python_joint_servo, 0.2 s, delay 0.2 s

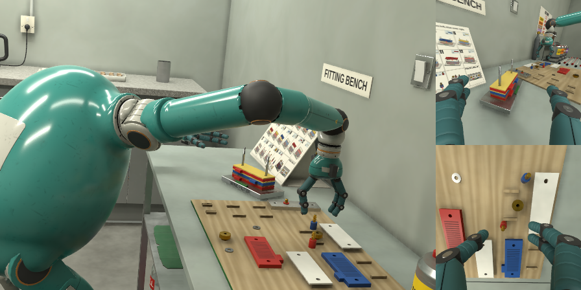R joints 67 115 -53 94 111 -76 33, 420 -556 109, 0 0 -100, 86 -52 0, 67, tips 0 -43 146, 12 41 147, -12 41 147. L joints 92 59 -77 80 9 39 157, 621 19 129, 18 -98 -9, -98 -18 0, 126, tips 0 75 145, 12 -74 147, -12 -74 147. Torso joints 366. Base. Camera -782 -1230 583, 73 64 -24, 67 -73 11
right.servo_j([1.172, 2.015, -0.923, 1.649, 1.941, -1.327, 0.578])
right.gripper.move(0.067)
right.move_thumb(0.000, -0.043, 0.146)
right.move_index(0.012, 0.041, 0.147)
right.move_middle(-0.012, 0.041, 0.147)
left.servo_j([1.611, 1.035, -1.348, 1.398, 0.156, 0.675, 2.745])
left.gripper.move(0.126)
left.move_thumb(0.000, 0.075, 0.145)
left.move_index(0.012, -0.074, 0.147)
left.move_middle(-0.012, -0.074, 0.147)
torso.move(0.366)
base.move(0.000, 0.000, 0.000)

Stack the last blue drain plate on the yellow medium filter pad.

right.servo_j([1.099, 2.103, -1.082, 1.516, 2.088, -1.202, 0.351])
right.gripper.move(0.066)
